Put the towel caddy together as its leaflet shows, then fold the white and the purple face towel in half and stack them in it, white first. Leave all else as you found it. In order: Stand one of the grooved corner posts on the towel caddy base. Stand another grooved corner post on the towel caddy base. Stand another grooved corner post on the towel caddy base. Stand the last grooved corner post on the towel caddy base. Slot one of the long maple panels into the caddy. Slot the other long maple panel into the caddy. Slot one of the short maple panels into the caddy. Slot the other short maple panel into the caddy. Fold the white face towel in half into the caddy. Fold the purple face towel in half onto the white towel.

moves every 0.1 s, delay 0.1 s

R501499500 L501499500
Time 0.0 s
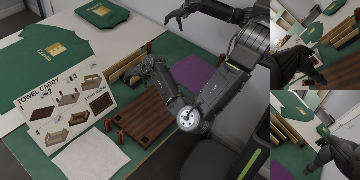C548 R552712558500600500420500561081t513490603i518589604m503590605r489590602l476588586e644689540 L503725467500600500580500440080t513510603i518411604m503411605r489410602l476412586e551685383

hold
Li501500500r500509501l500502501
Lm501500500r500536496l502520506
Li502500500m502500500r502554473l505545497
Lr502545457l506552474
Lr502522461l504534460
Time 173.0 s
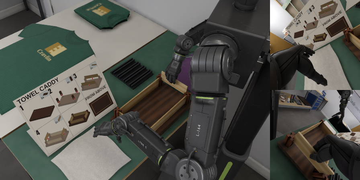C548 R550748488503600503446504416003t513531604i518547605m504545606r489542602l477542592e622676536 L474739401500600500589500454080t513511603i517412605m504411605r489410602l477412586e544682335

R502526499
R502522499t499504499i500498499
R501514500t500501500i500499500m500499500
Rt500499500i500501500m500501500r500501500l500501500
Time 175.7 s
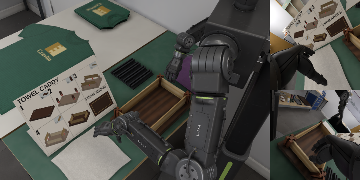C548 R551743488502600504446504416016t513525605i518553605m504553606r489553602l477555592e623674538 L474739401500600500589500454080t513511603i517412605m504410605r489410602l477412586e544682335

B501515496
B502526493
B502536490
R498498495 B502544488
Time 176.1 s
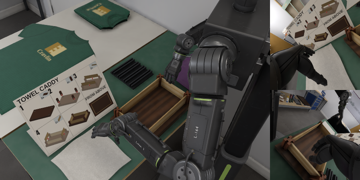C548 R549743484502600503445503417016t513525605i518553605m504553606r489553602l477555592e621674532 L471739398499600500588500453080t513511603i517412605m504410605r489410602l477412586e540682331

B503551486
B504557485
B504561484
B504562483
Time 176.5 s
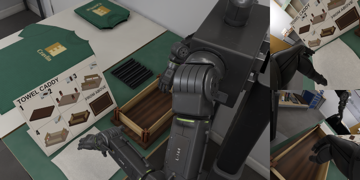C548 R540743467502600503442504419016t513525605i518553605m504553606r489553602l477555592e614674513 L458739384500600500586500449080t513511603i517412605m504410605r489410602l477412586e525682314

B504562483
B503560484
B503557485
B503551486
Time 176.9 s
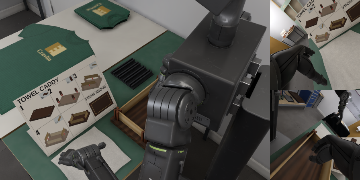C548 R527743447502600503438504422016t513525605i518553605m504553606r489553602l477555592e605674489 L442740368500600500583500445080t513511603i517412605m504410605r489410602l477412586e506682295

B503544487
B502536490
B502527493
B501517496
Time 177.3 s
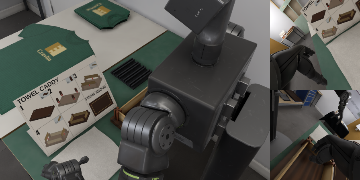C548 R518743432502600503435504424016t513525605i518553605m504553606r489553602l477555592e597674472 L430740357500600500581500442080t513511603i517412605m504410605r489410602l477412586e491682282

hold
hold
B500500500
hold
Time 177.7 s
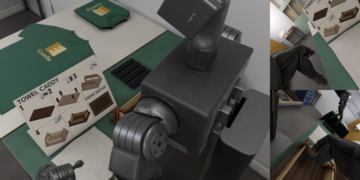C548 R516743429502600503434504425016t513525605i518553605m504553606r489553602l477555592e595673468 L427740354500600500581500441080t513511603i517412605m504410605r489410602l477412586e487683279

hold
hold
hold
hold
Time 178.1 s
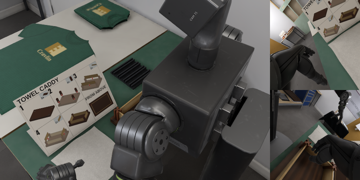C548 R516743429502600503434504425016t513525605i518553605m504553606r489553602l477555592e595674468 L427740354500600500581500441080t513511603i517412605m504410605r489410602l477412586e487682279

hold
hold
hold
hold
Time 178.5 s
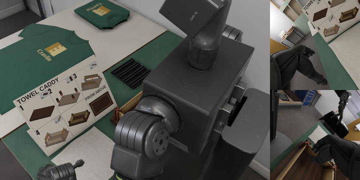C548 R516743429502600503434504425016t513525605i518553605m504553606r489553602l477555592e595674468 L427739355500600500581500441080t513511603i517412605m504410605r489410602l477412586e487682279

hold
hold
hold
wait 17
R494500497500507500500t500497500i499504500m500504500r500504500l500504500 Lt500490502i500505501m500505500r500504500l500503502
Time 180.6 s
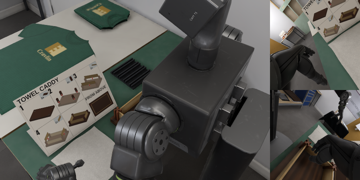C548 R516743429502600503434504425016t513525605i518553605m504553606r489553602l477555592e595674468 L427739355500600500581500441080t513511603i517412605m504410605r489410602l477412586e487682279

R487500494500514501500t500491500i499509500m500509500r500510500l500509500 L501500501t500485502i500510501m500510500r500510500l500507504
R481501492500519501500r500509500 L503505506500501500500t500484501i500511500m500512500r500512500l500508504
R479500491500522501500i500506500 L506511513500503500500t500489500m500512500r500511500l500507503
R478501490500523501500 L510519525501505501500t500491499i500507499m500512500r500512500l500508503
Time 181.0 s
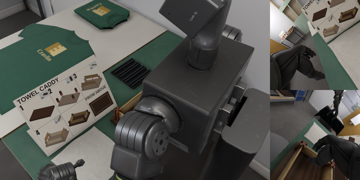C548 R511743427502600503423504436031t513517605i517561605m504561606r489562602l477563592e595677465 L428741356500600500581500441060t513496605i517424606m504421605r489421602l477419589e487683280

R477500490500523502500 L514526534501507501500t500494500i500511500m500512500r500512500l500510502
R477500490500523502500 L517533540501508501500t500492500i500512500m500511500r500512500l500509501
R478500491501523501500 L517538541501509501500t500495500i500505500m500505500r500505500
R478501491501524501500 L515544535501507501500i500504500m500504500r500504500l500504500
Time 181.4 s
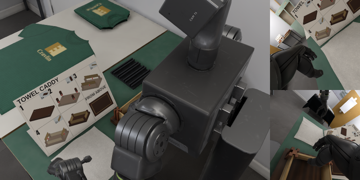C548 R503743424502600501408502460034t513516605i517563605m504562606r489563602l477564592e594686455 L432750367499600501575501434039t513487605i517435605m504435605r489435602l477431592e488689288

R477501490501524501500 L511548526501505501500t500500499i500501500m500501500l500504500
R477501490500523502500 L507545515t500496500i500504500m500502500
R478500490500523502500 L504538506t500499500i500501500m500501500
R478500490501523502500 L502524501t500494500i500503500m500502500
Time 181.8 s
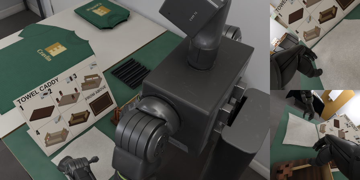C548 R495744421501600501401502488034t513516605i517563605m504562606r489563602l477564592e590694441 L435767376498600502571502430034t513484604i517438605m504437605r490437602l477435592e490696299

R478500490501523501500 Lt500501500i500499500m499500500
R477501490501523501500 Lt500501500
R478501490500523501500e478511459 Lm500499500
R478501489500523501500e476508471
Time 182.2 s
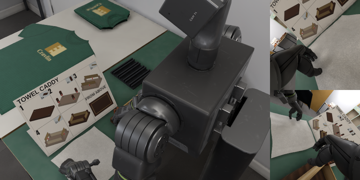C548 R487744418501600501401500516034t513516605i517563605m504562606r489563602l477564592e585700425 L436771376498600502571503430033t513483604i517437605m503438605r490437602l477435592e490697302

R478500490501523501500e474506481
R478500491501523501500e473505478
R478501491501523502500e473503471
R480503491500523502500
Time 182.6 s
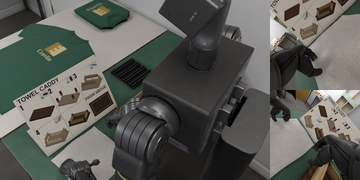C548 R478745415500600501410500543034t513516605i517563605m504562606r489563602l477564592e576703416 L435771376498600502571503430034t513484604i517437605m503437605r490437602l477435592e490697302

R482507491500522501500e474500474
R484516492500519501500e473500490
R484526493500515501500e473500504
R489541496500509501500e477500508
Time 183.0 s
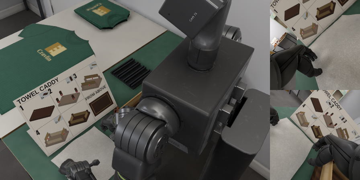C548 R472749411499600501424499565034t513516605i517563605m504562606r489563602l477564592e567703407 L435771376498600502571503430034t513484604i517437605m503437605r490437602l477435592e490697302

R495552498e481500512
R500552499e484500514
R502544500e486499510 L502500500
R502531501e490499505 L502504500
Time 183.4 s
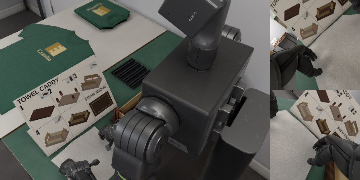C548 R469766410499600501428498569034t513516605i517563605m504562606r489563602l477564592e559703411 L435771376498600502571503430034t513484604i517437605m503437605r490437602l477435592e490697302

R502520500e493499501 L501507500
R501512500e495500503 L501508500
R501507500e495500505 L501507500
R501504501e496500507
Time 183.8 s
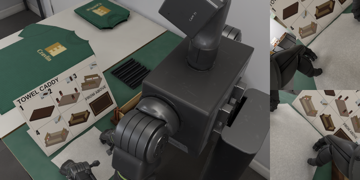C548 R469773411498600501428498569034t513516605i517563605m504562606r489563602l477564592e556703412 L435773376498600502571503430034t513484604i517437605m503437605r490437602l477435592e490697303

R502502500500500500500e497500507 L501503500
hold
hold
Rm499501499 Li501500500
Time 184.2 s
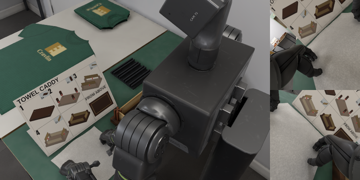C548 R469774410498600501428498569034t513516605i518563605m504562606r489563602l477564592e555703414 L435774376498600502571503430034t513484604i517437605m503438605r490437602l477435592e490698304

Rt499500500
Lt500500501
R501501501t500503500i500497500m500498500r500497500l500499500 Lt500498500i500503500m500502500r500503500l500503500
Rt500505500i500495500m500496501r500495500l500497500 Lt500496500i500505500m500504500r500505500l500506500
Rr500495500 Lt500495500m500505500r500505500
Rt500506500i500494500m500495500r500495500l500496500 Li500506500r500505500l500506500
Rt500506500i500494500m500494500r500495500l500496500 Li500506500m500505500r500505500l500505500
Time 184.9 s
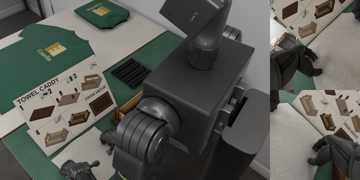C548 R469774410498600501428498569031t513517605i517560606m503561606r489559602l477562592e555703414 L435774377498600502571503430032t512484604i518440606m503439605r490441602l476440592e490698304

Rt500507500i500494500m500494500r500495500l500496500 Lt500494500i500506500m500505500r500505500l500505500
Rt500508499i500493499m500494499r500495500l500495500 Lt500494500i500507500m500505500r500506500l501505500
Rt500503499i500493499m500493499r500495500l500495500 Lt500498500i500507500m500505500r500506500l501505500
Ri500494500r500495500l500494500 Li500508499m500506499r500506500l500505500
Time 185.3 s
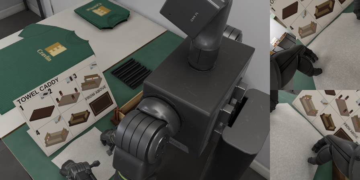C548 R469774410498600501428498569023t513519606i518554606m503556606r489553602l477557592e555703414 L436774377498600502571503430026t512483605i518444606m503444606r490447602l476446592e490698304

Ri500495500m500495500r500494500l500494500 Li500509499m500506500r500506500l500505500
Ri500495500m500495500r500494500l500494500 Li500509499m500506500r500506500l500505500
Ri500493500m500495500r500494500l500494500 Li500508499m500505500r500506500l500505500
Ri500493500m500494500r500494500l500494500 Li499509498m500506499r500506500l500505500
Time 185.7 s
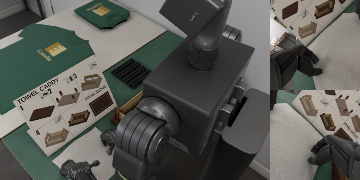C548 R469774411498600501428498569018t513519605i518549606m503550606r489546602l477550592e555703415 L435774377498600502571503430021t512484605i518451607m503450606r489455603l477452592e490698304

Ri500492498m500494499r500494500l500494500 Li499509498m500506499r500506499l500505500
Ri500491497m500493499l500494499 Lm500506499l500505500
Ri500493498m501493499r500497499l500495499 Li500506498m500505499
Rm501494500 Lm500506499
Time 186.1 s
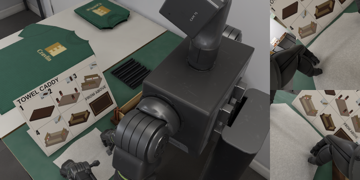C548 R469774411498600501428498569012t513519605i518543606m503544606r489540603l476543592e555703415 L435774377498600502571503430016t512485605i518457606m503455606r489461602l476458592e490698304

Rt500507499i499500500m500499499 Lm500505500
Rt500514497i499496498m500497498 Lm500505500
Rt501519495i499493497m500496497 Lt501487498m500500499
Rt501518495i499493497 Lt502481496i499504498m500501498
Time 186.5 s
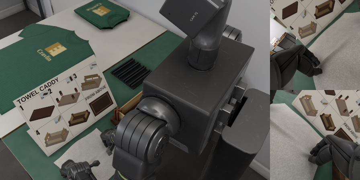C548 R469774411498600501428498569004t513523604i517539605m503541605r489538602l476540591e555703415 L435774377498600502571503430011t512484605i518461604m503460606r489462602l476460592e490698304

Rm501495498 Lt502476495i499506498m501502498
R502500500i499493497 L501501500t502479495
R501495500 L500495500
R501488501t501517495m500495498 L500488500t502483495i499507497m500505499
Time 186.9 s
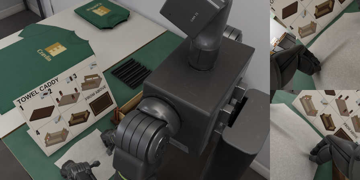C548 R469773410498600501428498569002t513525604i517539604m504540605r489538602l476540591e555703415 L436774376498600502571502430002t512475604i518462604m504460604r489462602l476460592e490698304

R501482500m500494498 L501482500
R502479500 L501479500t502483495
R502485500t501518494i497492496 L502485500t502482495i498508497m500505498
Rm500494497 Lm500505497
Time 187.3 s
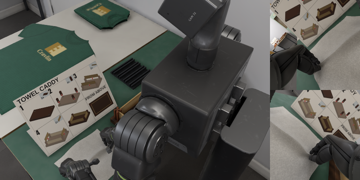C548 R469768411498600501428498569001t513525605i519539604m504540606r489538602l476540591e557703415 L435769376498600502571502430001t513475604i518462604m504461605r489462602l476460592e490697301

R501498500i498491496 Lm501506497
Li501509496
L501499500
hold
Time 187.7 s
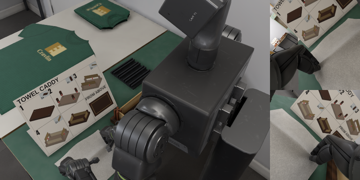C548 R469767411499600501428498569001t512525604i515539604m503539606r489538602l476540591e558703415 L435767376498600502571503430001t512474605i515461604m504460606r489462602l476460592e490697300

Lm499506497
hold
R502499501 L501498500
R503492502501500501500 L504492502501500501500
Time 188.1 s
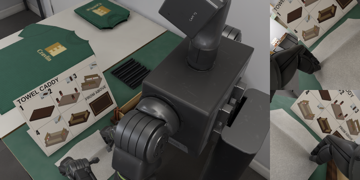C548 R469766411499600501428498569001t512525604i515539604m503539606r489538602l476540591e558703415 L436767376498600502571503430001t512474605i516461604m503461606r489462602l476460592e490697300

R506483503502499502500 L508482503502499503500
R511470506503498504500 L514469505503498504500
R515460509504497506500e526500515 L518458507504497506500
R518452511505497507500e528499517 L521451509505496506500
